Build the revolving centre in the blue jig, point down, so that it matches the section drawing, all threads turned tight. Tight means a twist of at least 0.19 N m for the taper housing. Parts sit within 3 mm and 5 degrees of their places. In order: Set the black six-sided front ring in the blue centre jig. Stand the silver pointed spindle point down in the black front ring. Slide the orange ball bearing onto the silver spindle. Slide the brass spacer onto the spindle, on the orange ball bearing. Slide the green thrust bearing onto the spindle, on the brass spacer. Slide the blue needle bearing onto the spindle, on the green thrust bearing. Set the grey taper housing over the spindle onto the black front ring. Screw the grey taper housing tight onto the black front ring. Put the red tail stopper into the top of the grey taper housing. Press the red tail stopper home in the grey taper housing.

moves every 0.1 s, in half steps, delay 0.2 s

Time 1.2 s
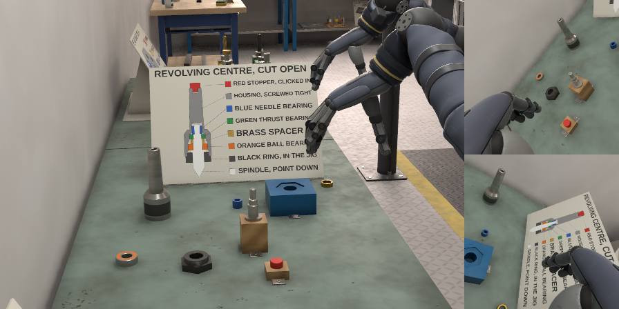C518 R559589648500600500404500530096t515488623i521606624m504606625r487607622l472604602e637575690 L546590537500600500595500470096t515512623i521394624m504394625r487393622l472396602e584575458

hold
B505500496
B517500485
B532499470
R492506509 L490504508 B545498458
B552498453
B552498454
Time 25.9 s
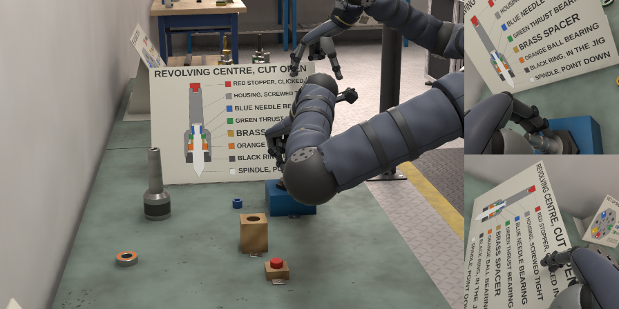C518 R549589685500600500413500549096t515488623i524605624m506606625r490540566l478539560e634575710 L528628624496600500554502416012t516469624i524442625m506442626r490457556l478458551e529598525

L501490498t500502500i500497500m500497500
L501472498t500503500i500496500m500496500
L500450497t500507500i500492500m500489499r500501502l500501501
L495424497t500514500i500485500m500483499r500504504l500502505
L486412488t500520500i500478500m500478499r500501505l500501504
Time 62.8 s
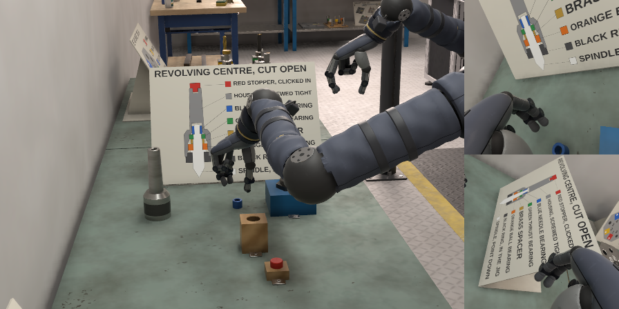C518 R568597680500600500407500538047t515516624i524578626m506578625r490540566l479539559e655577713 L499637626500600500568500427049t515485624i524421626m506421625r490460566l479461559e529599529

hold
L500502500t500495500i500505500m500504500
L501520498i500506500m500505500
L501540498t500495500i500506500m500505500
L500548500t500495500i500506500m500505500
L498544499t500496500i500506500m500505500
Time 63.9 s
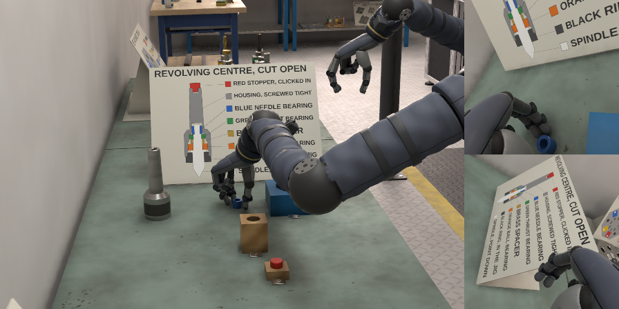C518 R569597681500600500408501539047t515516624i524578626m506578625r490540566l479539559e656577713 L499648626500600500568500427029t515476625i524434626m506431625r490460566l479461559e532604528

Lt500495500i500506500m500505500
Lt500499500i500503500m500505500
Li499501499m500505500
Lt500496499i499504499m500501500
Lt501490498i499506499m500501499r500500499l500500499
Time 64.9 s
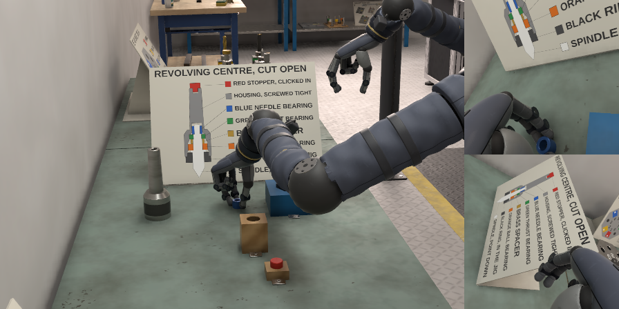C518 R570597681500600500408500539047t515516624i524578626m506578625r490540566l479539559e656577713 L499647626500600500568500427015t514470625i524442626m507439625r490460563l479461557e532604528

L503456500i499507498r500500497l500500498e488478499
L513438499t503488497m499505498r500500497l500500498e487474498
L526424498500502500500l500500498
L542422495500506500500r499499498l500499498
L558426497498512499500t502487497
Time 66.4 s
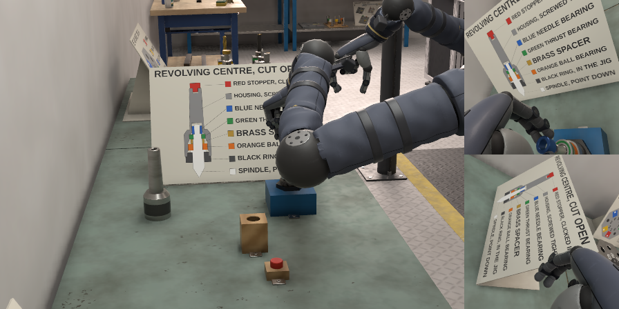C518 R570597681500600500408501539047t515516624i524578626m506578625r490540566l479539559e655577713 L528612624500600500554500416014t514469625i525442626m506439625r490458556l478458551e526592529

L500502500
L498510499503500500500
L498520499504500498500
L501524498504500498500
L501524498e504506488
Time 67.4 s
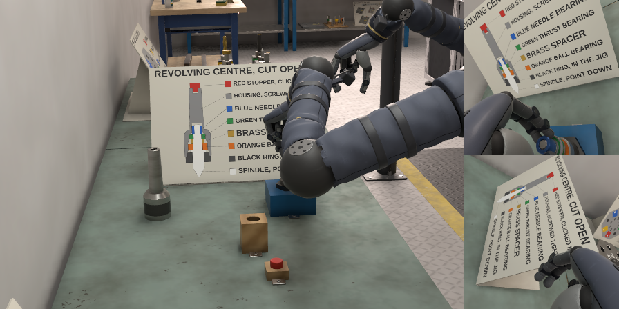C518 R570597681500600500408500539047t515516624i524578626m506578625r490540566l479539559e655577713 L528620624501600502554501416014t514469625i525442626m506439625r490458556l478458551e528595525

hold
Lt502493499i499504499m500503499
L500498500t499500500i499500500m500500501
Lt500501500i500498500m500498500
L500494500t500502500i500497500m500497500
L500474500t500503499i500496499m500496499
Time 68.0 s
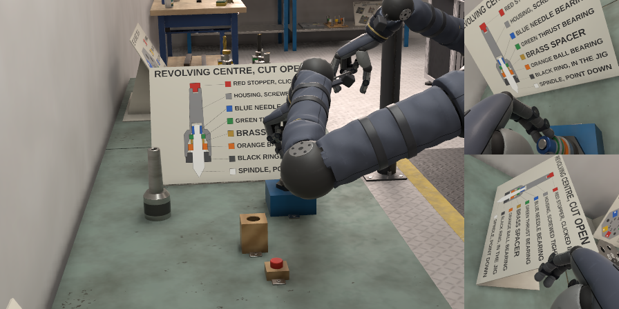C518 R570597681500600500408501539047t515516624i524578626m506578625r490540566l479539559e655577713 L528620624501600502554501416016t514471625i525441626m506439626r490458556l478458551e528595525

L496452499t500507500i500489500m500492500r500501502l500501501
L475436497500498500500t501514500i499483500m500485500r500503503l501502505
L453432494500496500500t501511500i499485500r500501506l500501504
L428448491500488500500r500501504l501502504
L410470489499478502500r500500503l500501504
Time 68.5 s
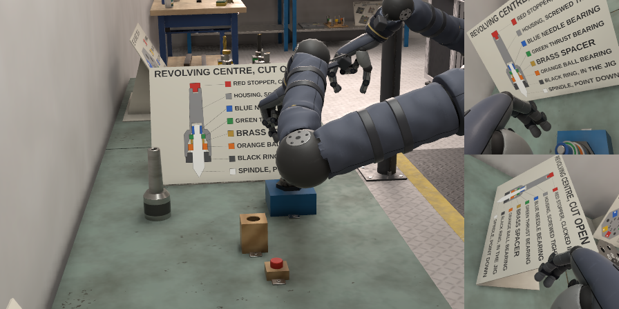C518 R570597681500600500408500539047t515516624i524578626m506578625r490540566l479539559e655577713 L525609624501600503555502416040t515481625i524427626m506426625r490460559l478460553e526591527

L401484488497476500500r500500502l501501504
L398488490500478500500r500500502
L398490490500480500500r500500502
L399492488499480502500r500500502l500500501
L396490489499478502500r500500502e494476515
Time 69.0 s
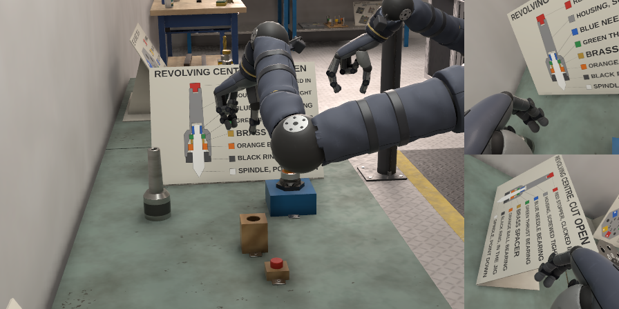C518 R569597681500600500408500539047t515516624i524578626m506578625r490540566l479539559e655577713 L499602621501600502569501428049t515485624i524421626m506421625r490460564l479461559e524585528

L396490489499478502500
L398490490499480502500
L399492491499480502500
L404496491499478502500
L414504491499480504500
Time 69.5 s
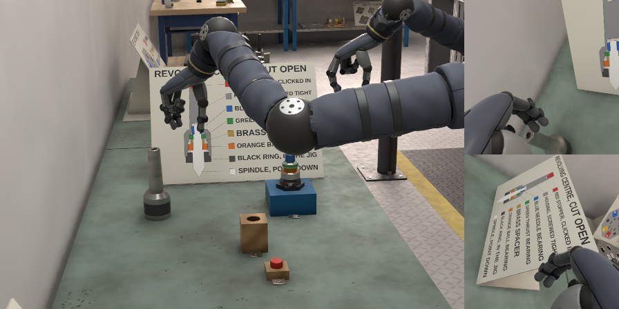C518 R569597681500600500408500539047t515516624i524578626m506578625r490540566l479539559e656577713 L471600618501600501582499443049t515485624i524421626m506421625r490460566l479461559e523579534

L443520494499486504500
L472532498500492503500
L491526499
hold
hold
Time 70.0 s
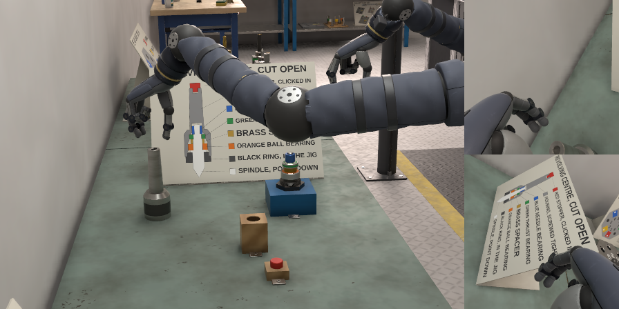C518 R569597681500600500408500539047t515516624i524578626m506578625r490540566l479539559e656577713 L455604616500600500589500454049t515485624i524421626m506421625r490460566l479461559e523576542

hold
L501520498t500496500i500504500m500504500
L501540498t500495500i500505500m500505500
L500554497t500495500i500506500m500505500
L498558499t500496500i500506500m500505500
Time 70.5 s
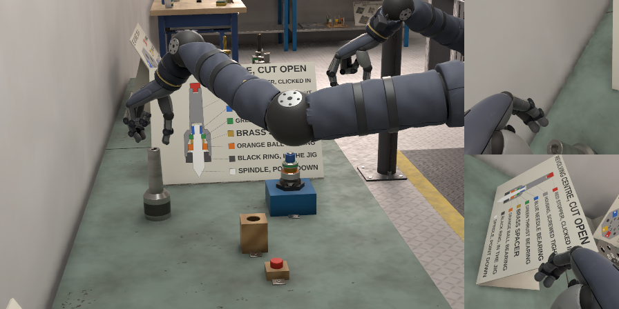C518 R570597681500600500408500539047t515516624i524578626m506578625r490540566l479539559e656577713 L455608616500600500589500454046t515484624i524423626m506423625r490460566l479461559e523578542

L500554500t500496500i500506500m500505500
L502540501t500496500i500506500m500505500e502514497
L502522501t500496500i500506500m500505500e500502497
Lt500496500i500506500m500505500
Lt500496500i500506500m500505500
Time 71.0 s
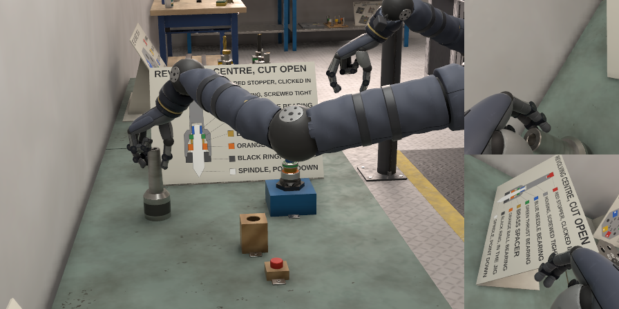C518 R569597681500600500408501539047t515516624i524578626m506578625r490540566l479539559e656577713 L455621616500600500589500454031t515477624i524432626m506431625r490460566l479461559e524584540

Lt500495500i500506500m500505500
Lt499500500i500501499m500505500
Lt500493498i499505498m500502499
L501500498t501481494i498511496m500507496r500500498l500499498
Lt503472490i498515495m499511494r500500497l501500497
Lt502478493i498513496m500509496l501499497
Lr500500497l501499497
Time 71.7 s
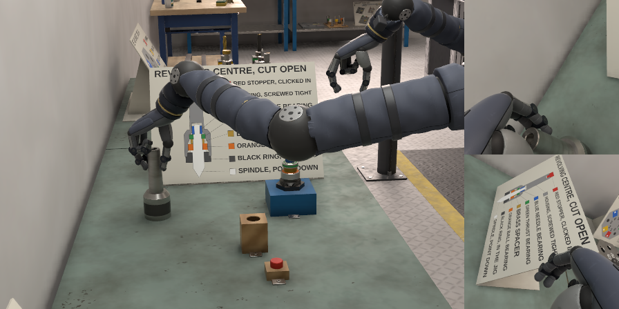C518 R569597681500600500408501539047t515516624i524578626m506578625r490540566l479539559e656577713 L455621616500600500589500454023t515475624i524437626m506436626r490460566l479461559e524584540

Lt502477493i497514496m500510496r500500497
Lt502474491i497516495m499511495l500500498
Lr500500497l500500498
L500496500l500500498
L501476498r500499497l500499498
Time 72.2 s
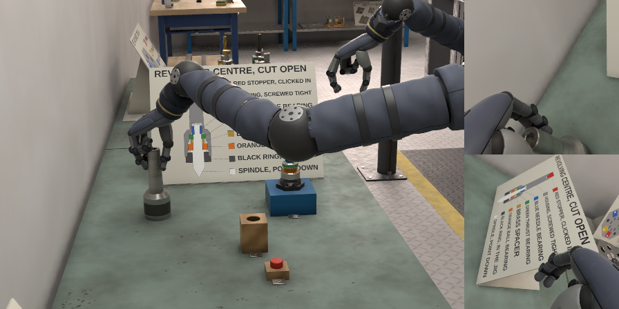C518 R569597681500600500408501539047t515516624i524578626m506578625r490540566l479539559e656577713 L455621616500600500589500454021t516473624i524437626m506437625r490460561l479460555e524584540

L506454499500502500500
L518426503500504500500t503471489i497517493m500512495l500499498
L537406506500506500500t504470488i497517493r499499499
L563416507502510501500
L584434509502514501500m500513494r500499499
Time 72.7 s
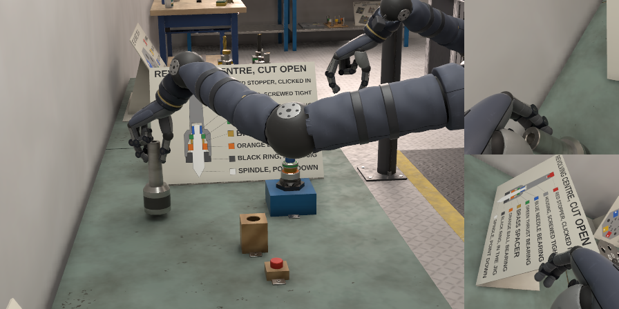C518 R569597681501600500408501539047t515516624i524578626m506578625r490540566l479539559e656577713 L455617615500600500588500453020t514473624i524437626m505437624r490459557l479459552e524582539

L595452510500514500500
L602456510498512499500
L607460511498512499500t504471489i497518493r499499499e500496483
L606460513500514500500e499494487
L606458513501514498500e498490496
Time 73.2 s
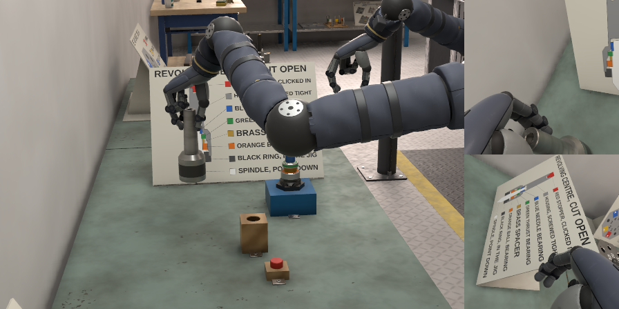C518 R569597681501600500408501539047t515516624i524578626m506578625r490540566l479539559e656577713 L478599618499600500583500444020t514472624i524437626m505437625r490458556l478459551e523580533

L604458511500512497500e498488503
L604460511498512499500e498488510
L606460513500514500500e498488520
L606458513501514498500e497486525
L599462512500512497500e497482529
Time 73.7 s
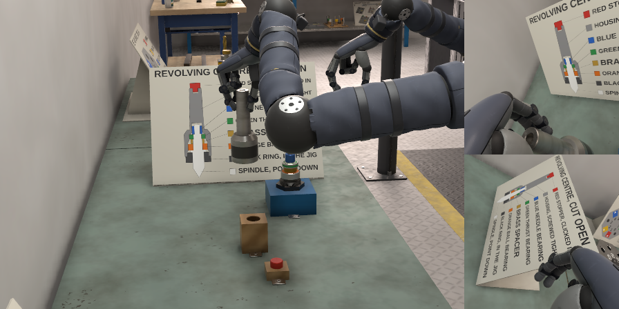C518 R569597681501600500408501539047t515516624i524578626m506578625r490540566l479539559e655577713 L506590621499600500575501434020t514472624i524437626m505437625r489458556l478458551e523578532

L572480509498508499500
L545498505500506500500
L520504502
hold
hold
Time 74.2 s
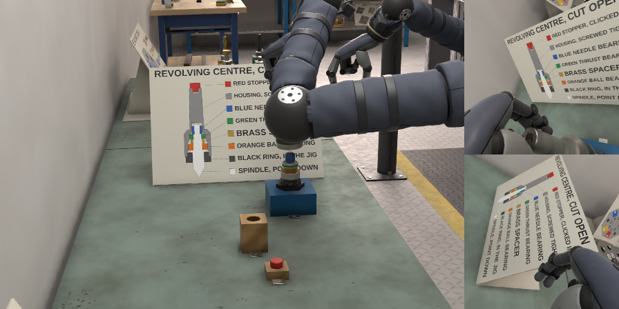C518 R570597681500600499408501539047t515516624i524578626m506578625r490540566l479539559e655577713 L527585624499600500568501427020t514472624i524437626m505437625r489458556l478458551e522576538

hold
hold
hold
L503492500t505471489r500499500
L504490498
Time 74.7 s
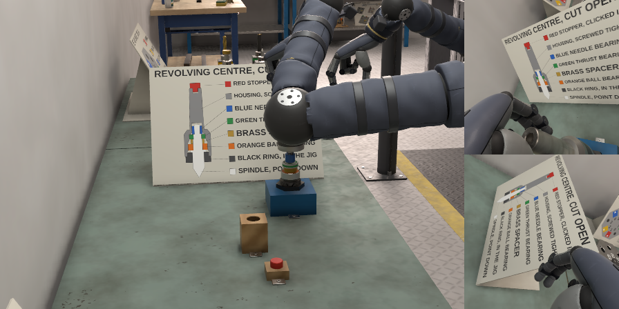C518 R569597681500600500408501539047t515516624i524578626m506578625r490540566l479539559e655577713 L528586624500600500568500427020t514472624i524437626m505437625r489458556l478458551e523576538

hold
hold
hold
hold
L501512498
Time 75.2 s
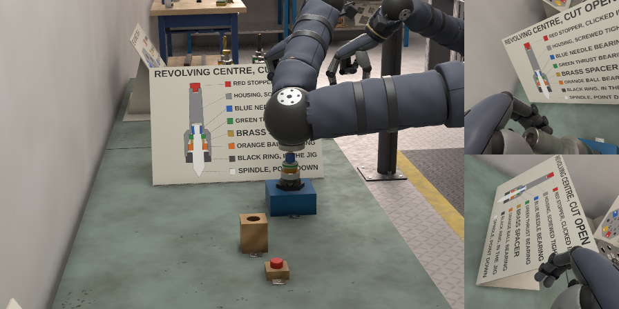C518 R569597681500600500408501539047t515516624i524578626m506578625r490540566l479539559e655577713 L528586624500600500568500427020t515472624i524437626m505437625r490457556l478458551e522576538

L498532499
L498542499
L501542498
L504536498
L503528500
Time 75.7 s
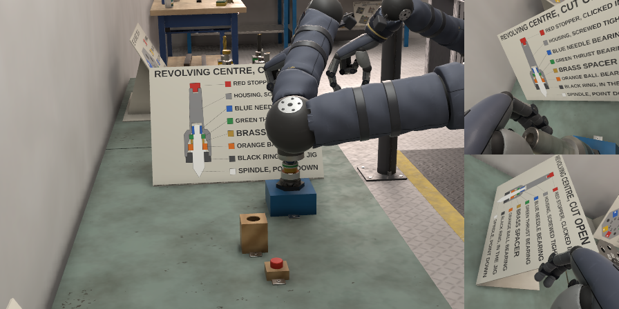C518 R569597681500600500408501539047t515516624i524578626m506578625r490540566l479539559e655577713 L528593624500600500568500427020t515472624i524437626m505437625r490457556l478458551e523580536

L503522500
L503520500
L503518500
L501512498
L504504498
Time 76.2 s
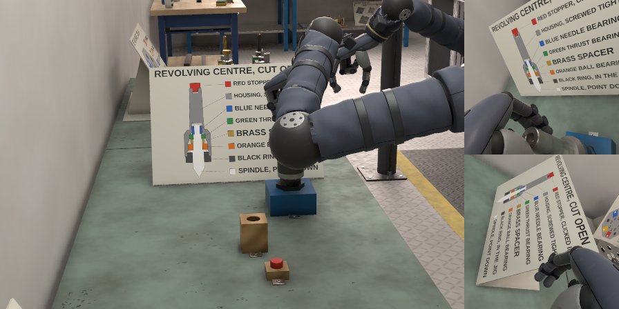C518 R569597681500600500408501539047t515516624i524578626m506578625r490540566l479539559e655577713 L528602624500600500568500427020t515472624i524437626m505437625r490457556l478458551e524586534

hold
L501498498t505471489i496519493
hold
L501498498498504499500t505472490i497518493m500512495
L501496498498522499500t505475491i498517493m500511495
L501496498500546500500t504477492i498516494m501510496
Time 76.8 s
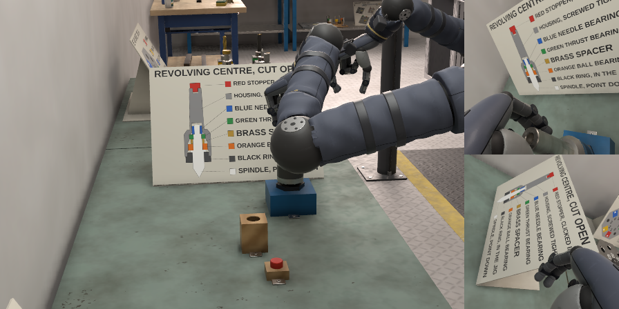C518 R569597681500600500408501539047t515516624i524578626m506578625r490540566l479539559e655577713 L528605624499600501568501427020t515472624i523437626m505437625r490457556l478458551e525587533

L503496500500576500500t503478493m501509497
L503496500500598500500t502479494i496515495m500508497e500488466
L503496500501606498500t502480494
L501496498501606498500m500507497
L501496498501608498500i498515495
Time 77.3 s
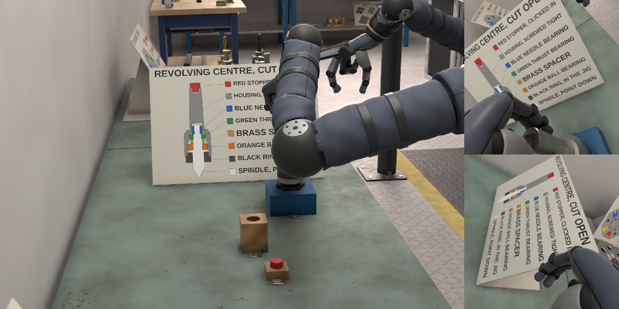C518 R569597681500600500408501539047t515516624i524578626m506578625r490540566l479539559e655577713 L528605624499600499521500402020t517473624i524437626m506437625r490457556l478458551e525586527

L501496498500612500500t501481494
L501498498500614500500e496478575
L501496498500616500500
L501496498500616500500e505460594
L503498500500616500500e507430585
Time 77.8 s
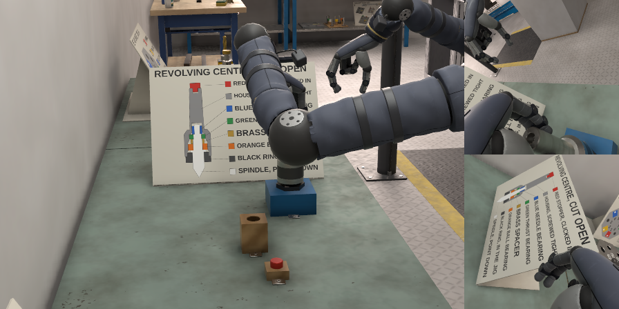C518 R569597681500600500408501539047t515516624i524578626m506578625r490540566l479539559e656577713 L528605624500600500427500432021t517472624i524437626m506437625r490457556l478458551e524584539

L501496498500608500500e508408576
L501496498502598501500e512412567
Re498500499 L501496498502588501500e520420558
L500496497500572500500t500481494e521422546
L498496499499552502500e520440531
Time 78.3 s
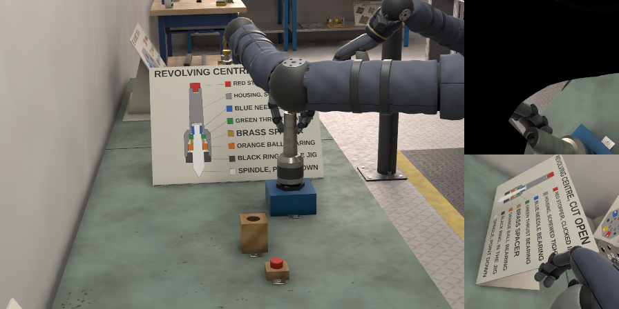C518 R569597681500600500408501539047t515516624i524578626m506578625r490540566l479539559e655577713 L528605624500600500404500528021t517473624i524437626m506437625r490457556l478458551e526566561

L498496499499528502500
hold
hold
hold
L501500498502498501500t501488497i498510497m500505498
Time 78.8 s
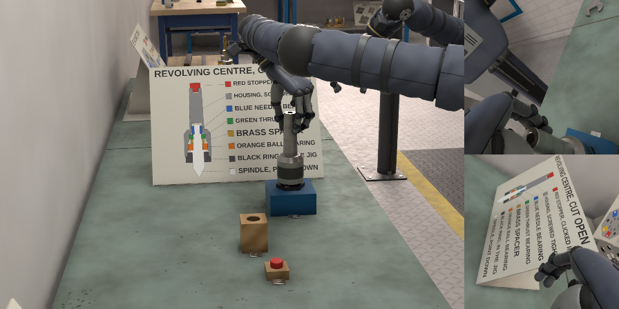C518 R570597681500600500408500539047t515516624i524578626m506578625r490540566l479539559e655577713 L528605624500600499423500563021t516472624i524437626m506437625r490457556l478458551e530554568

L501500498502494501500t500497499i500502499m500501499e497494493
L500498500500476500500t500501500i500499500m500499500e496496485
L500498500500454500500t500502500i500497500m500497500
L498500499500424500500t501503500i500496500m500497500e479504446
L498500499500402500500t501504500i500494500m500495500r500501501l500500501
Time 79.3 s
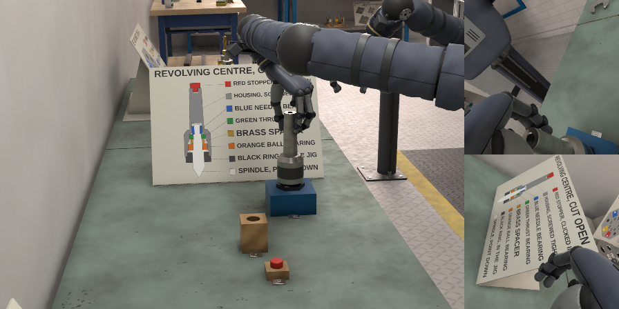C518 R570597681500600500408500539047t515516624i524578626m506578625r490540566l479539559e656577713 L528605624500600500418500557023t515474624i524436626m506436625r490457556l478458551e529554567

L500500497501392498500t500502500i499494499r500502503l500500503e474496401
L501500498503388500500i499497499r501503504l500501503
L501500498502388501500r500501506l501502505e487484389
L502498501501390498500t500499500i500501500l500501503
L502498501501392498500r500500503l500500503e505468409
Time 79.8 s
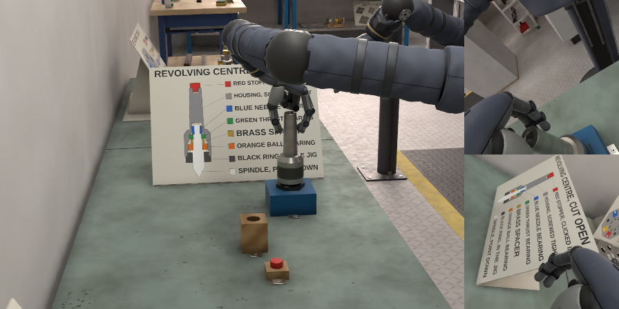C518 R569597681500600500408501539047t515516624i524578626m506578625r490540566l479539559e656577713 L528605624499600499404499473033t515477624i524429625m506430625r490459559l478459553e523554546

L501500498503398500500r500500502l500500502
L501500498503410500500r500500502e519438448
L503498500502420501500r500500502
L502498501502426501500r500500502l501500501e534406500
L503500502500434500500
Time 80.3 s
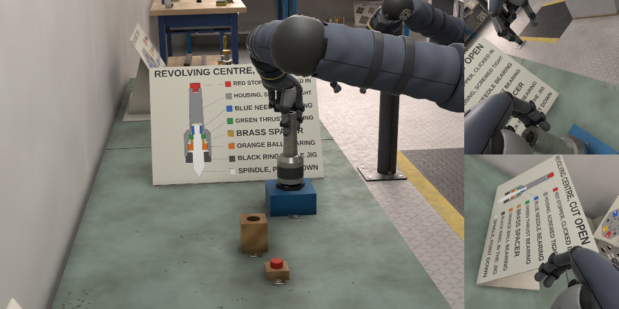C518 R569597681500600500408501539047t515516624i524578626m506578625r490540566l479539559e656577713 L528605624500600499468500405032t515476624i524430625m506430625r490459564l478460558e525543525

L502500501500440500500
L500500500500444500500l500501501e543422537
L501500498500444500500e525456530
L501500498500436500500e502496518
L500500500500426500500e485522519
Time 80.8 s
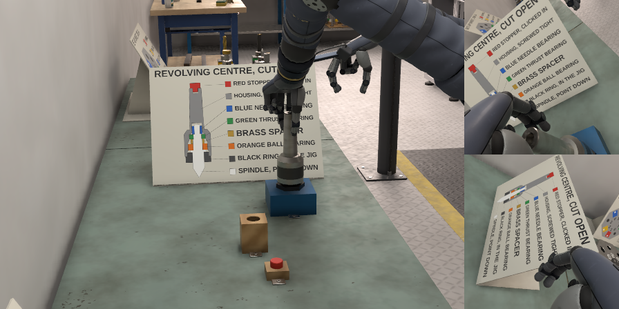C518 R570597681500600500408501539047t515516624i524578626m506578625r490540566l479539559e655577713 L528605624500600500528500404032t515476624i524430625m506430625r490459566l479460559e535519530

L497500500500416500500
L499498502500404500500
L502498504500394500500
L502500504499390502500
L502502501499390502500e508522593
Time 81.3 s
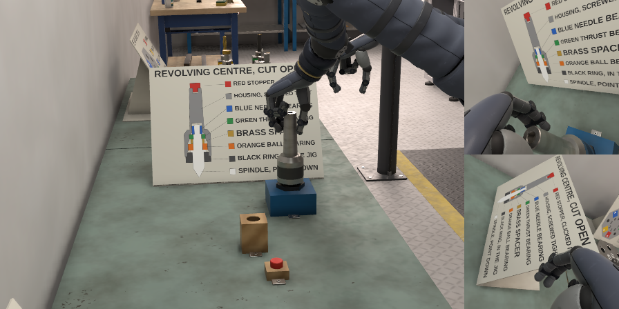C518 R569597681501600500408501539047t515516624i524578626m506578625r490540566l479539559e655577713 L528605623500600500585500447032t515476624i524430625m506430625r490459566l478461560e536519540

L501502498498388499500
L500502497500388497500
L503500500498388499500
L504500501498392499500
L503500502498414499500
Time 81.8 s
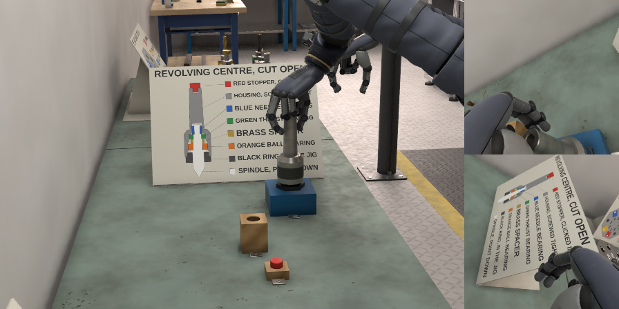C518 R569597681500600500408501539047t515516624i524578626m506578625r490540566l479539559e655577713 L528605624499600501589500546032t515476624i524430625m506430625r490459566l478461560e539523563

L500502500500440497500e505518528
L501502498501468498500
L501500498
hold
hold
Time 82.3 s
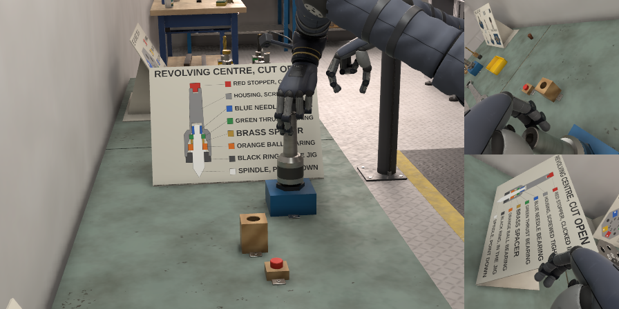C518 R569597681500600500408501539047t515516624i524578626m506578625r490540566l479539559e656577713 L528605624500600500539500592032t515476624i524430625m506430625r490459566l478461560e541529574

L500500500500500500500
hold
Lt500495500i500505500m500505500
L500500500500502500500
L500500500500504500500i500505500
L500500500500504500500t500501500i500505500m500505500
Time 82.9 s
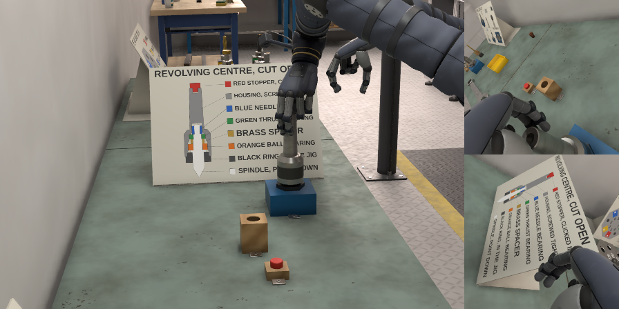C518 R569597681500600500408501539047t515516624i524578626m506578625r490540566l479539559e656577713 L528605624500600500538500592031t515476624i524430625m506430625r490459566l478461560e541529574

L500500500500506500500t500498500i500501500m500501500
L500500500500510500500t500493498i500503499m500502499r500500499l500500499
L502500501500522500500t501487497i499504498m500503498r500500497l501500497
L500500500500538500500t501487496i499506498m500505498
L498500499500562500500t500488497m500506498r500500497l501499497
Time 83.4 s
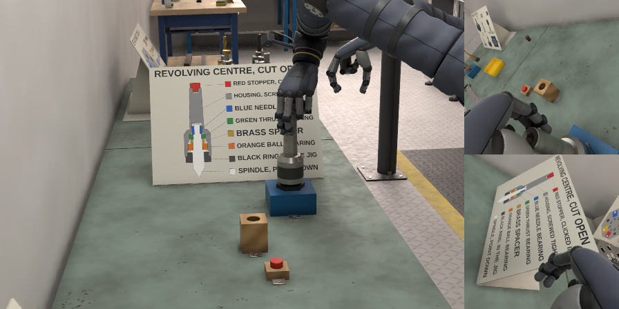C518 R569597681500600500408500539047t515516624i524578626m506578625r490540566l479539559e656577713 L528605624500600500543500590023t516473624i524435626m506435625r490459566l478461559e541529573

L500500497500588500500i499507498r500500497l501499497
L498502499500604500500t499489497e472492432
L498500499500610500500r500500497l500500498
L498500499500610500500i499506499r500500497l500500498
L500500500500608500500e474502404
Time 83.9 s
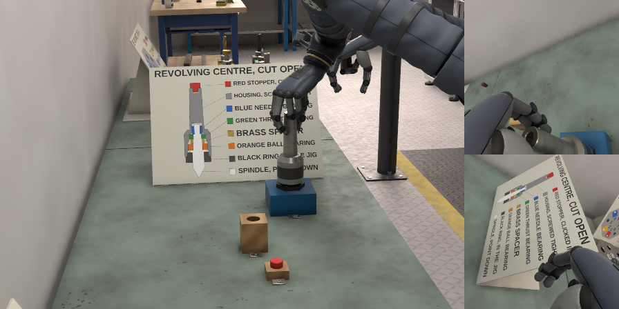C518 R570597681500600500408500539047t515516624i524578626m506578625r490540566l479539559e656577713 L528605624500600500590500544021t517471624i524435625m506436625r490460561l479460555e537525563

L500500500501608498500t499488497r500499497l500499498
L500502500501610498500e478522395
L500500500502604501500
L500500500502590501500
L500502500500580500500r499499499l500499499e493522447
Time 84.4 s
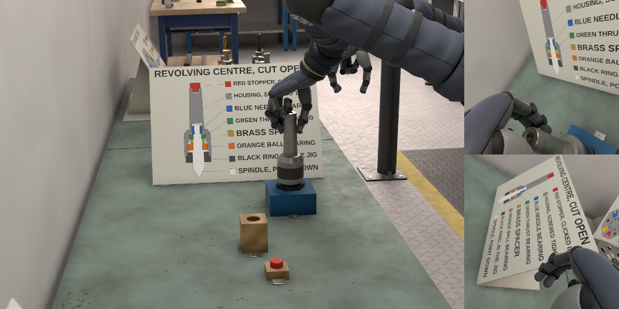C518 R570597681500600500408500539047t515516624i524578626m506578625r490540566l479539559e656577713 L528605624500600499589499454021t516472624i524435625m506436625r490459558l479460552e530528537

L500502500500574497500
L500500500501570498500
L500500500502566501500e490534483
L500500500502566501500
L500500500500570500500
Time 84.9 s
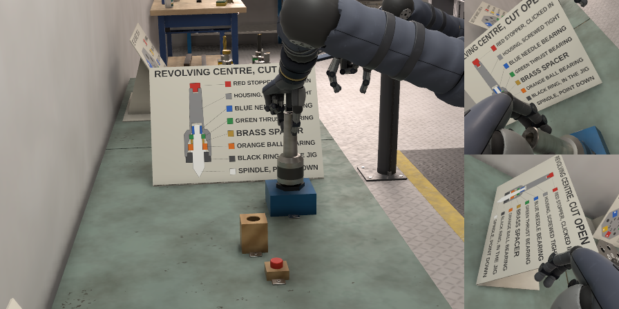C518 R570597681500600500408500539047t515516624i524578626m506578625r490540566l479539559e656577713 L528605624500600500523500403021t516472624i524436625m506436625r490458556l478458551e528535523

L500500500500574500500e482558512
L500500500500580500500
L500500500500592500500
L500500500500602500500e490540574
L502500501500608500500
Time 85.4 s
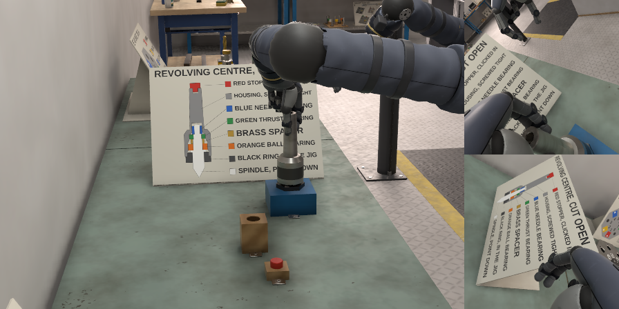C518 R569597681500600500408500539047t515516624i524578626m506578625r490540566l479539559e656577713 L528605624500600500457500410021t516472624i524435625m506436625r490458556l478458551e524549525

L502500501500610500500e505520601
L502500501500610500500
L502500501500604503500e520500601
L503500500499582502500
L501500498499556502500
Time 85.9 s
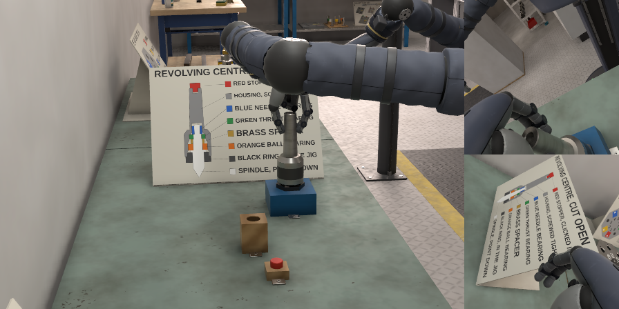C518 R569597681500600500408500539047t515516624i524578626m506578625r490540566l479539559e655577713 L528605624501600500403501477021t516472624i524435625m506436625r490458556l478458551e523557549

L501500498499528502500
Lt498488497r500499500
hold
hold
Lt499492498i500503499m500503499
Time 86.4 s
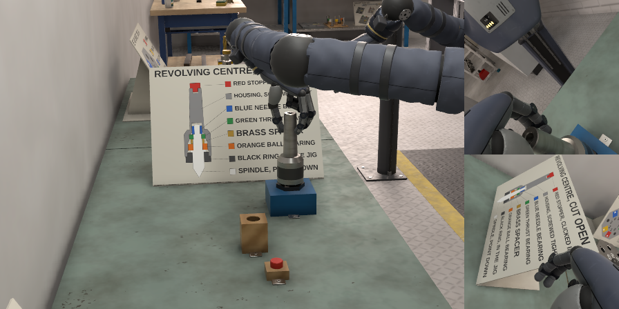C518 R569597681500600500408501539047t515516624i524578626m506578625r490540566l479539559e655577713 L528605624501600500405501531021t516472624i524436625m506436625r490458556l478458551e527557561

L500498500500494503500t500498500i500501500m500501500
L500498500500476503500t500501500i500499500m500499500
L501498498499454502500t500502500i500497500m500498500e489494460
L500500500499424502500t500503500i500496500m500496500
L498500499499400502500t501502500m500496500e481492404
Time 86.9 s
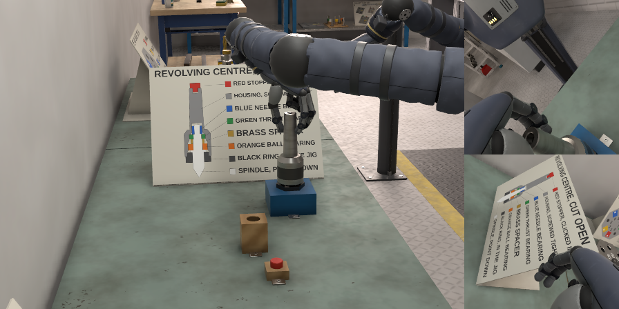C518 R569597681500600500408501539047t515516624i524578626m506578625r490540566l479539559e656577713 L528605624500600501403500524023t516473625i524435626m506435625r490457556l478458551e526557559

L500500497500388500500
L500498497502388501500t500501500i500498500r500501502l500501501e494478389
L500500497502392501500m500499500r500500504l501502505
L500500500503396500500t499500500i500499500r500501504l500501504e509462421
L502500501503406500500r500503504l500501503
